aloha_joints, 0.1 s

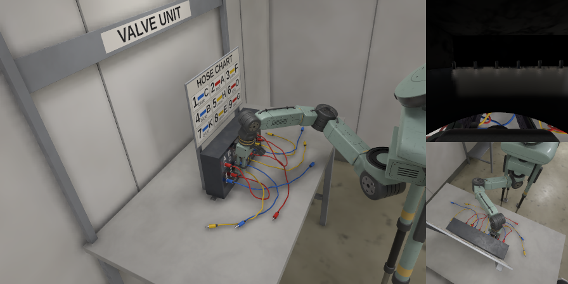R joints 48 103 -74 100 96 -97 56, 757 34 89, 20 -1 -98, -3 -100 1, 26. Torso joints 590. Base. Camera 267 990 934, 46 -70 -54, -87 -48 -11
[0.829, 1.797, -1.288, 1.745, 1.679, -1.698, 0.975, 0.21, 0.590, 0.000, 0.000, 0.000]

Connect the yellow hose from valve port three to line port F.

[0.831, 1.803, -1.279, 1.746, 1.686, -1.705, 0.977, 0.21, 0.590, 0.000, 0.000, 0.000]
